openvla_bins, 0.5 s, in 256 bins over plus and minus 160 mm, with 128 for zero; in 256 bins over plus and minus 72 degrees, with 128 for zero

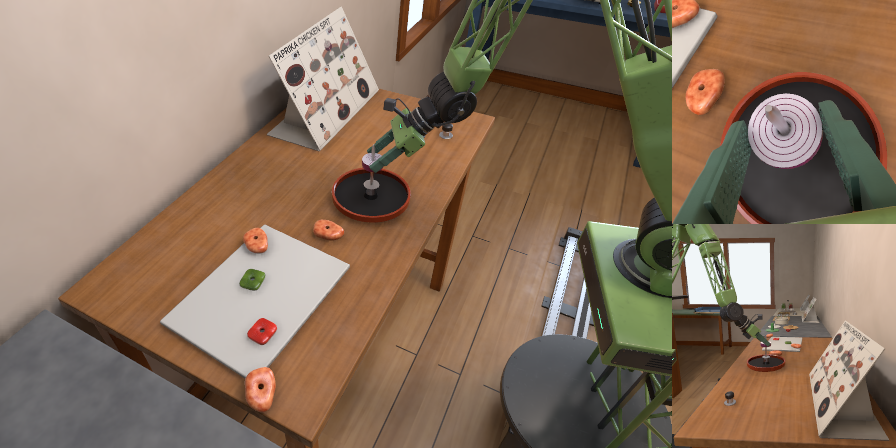R 89 -157 1170, -70 53 48, -4 -70 71, 55. Base. Camera 815, -1 -72 -69

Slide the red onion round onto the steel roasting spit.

129 160 159 128 128 128 123 128 128 128
